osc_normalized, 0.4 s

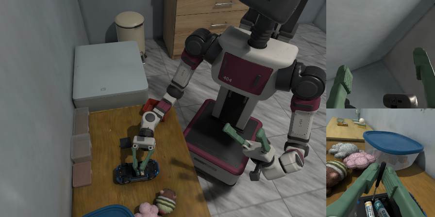R 548 -187 111, 91 39 -12, 39 -92 -8, 6. L 389 88 383, 18 -66 73, 22 75 62, 100. Camera 827 75 909, -56 -33 -76, -53 84 3

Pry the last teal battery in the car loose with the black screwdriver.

[0.000, 0.001, 0.032, 0.000, 0.000, 0.000, 0.86, 0.000, 0.001, 0.031, 0.000, 0.000, 0.000, -1.00]
